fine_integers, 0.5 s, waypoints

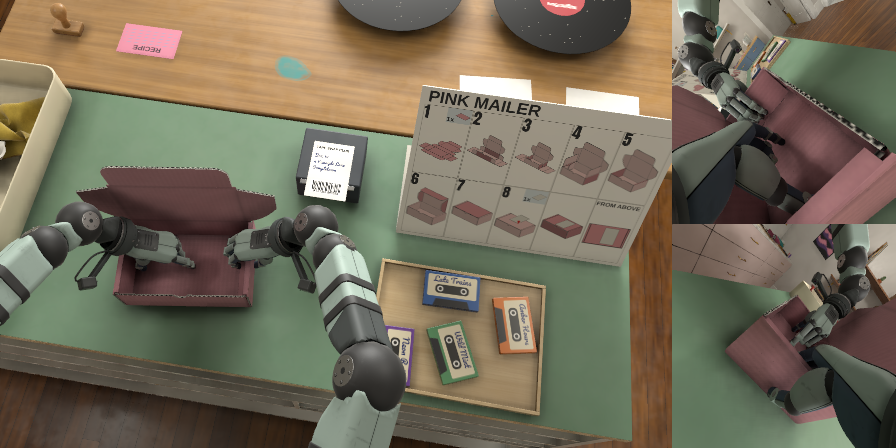R 593 -112 22, 1 14 -99, 4 99 14, 19, tips 13 31 103, 18 62 105, 4 64 104, -10 63 102. L 591 40 13, 1 -2 -100, -2 100 -2, 54, tips 16 8 102, 13 -80 106, 5 -37 62, -8 -33 56. Base. Camera 225 -263 1100, 38 0 -92, 1 -100 1
59322,-11191,2187,686,31311,2198,1882,1298,3137,10307,1786,6200,10497,363,6358,10435,-1045,6346,10173,59138,3984,1281,-322,31295,-349,5408,1614,822,10234,1307,-8036,10558,513,-3657,6246,-813,-3332,5570,0,0,0

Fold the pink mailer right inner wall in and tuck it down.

59446,-10759,2183,614,31314,2268,356,1498,5638,9106,1691,5069,10238,366,6076,10366,-1034,6094,10206,58996,4214,-174,-294,31419,-26,3875,1296,614,10260,1415,-7515,10655,503,-3688,6335,-811,-3333,5560,0,-6,-4
